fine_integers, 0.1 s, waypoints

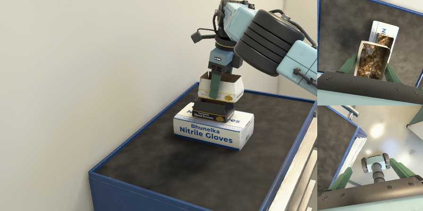R 455 15 155, 0 0 -100, 0 -100 0, 110. L 452 449 180, 12 12 -99, 71 -71 0, 72. Camera -482 836 622, 88 -20 -43, -25 -97 -6
45476,1512,15520,31412,-13,13,11000,45205,44879,18030,-28325,-11723,-2359,7184

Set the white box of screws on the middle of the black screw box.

45409,1504,15564,31418,-13,6,11000,49278,44324,18059,-28337,-11689,-2532,6584
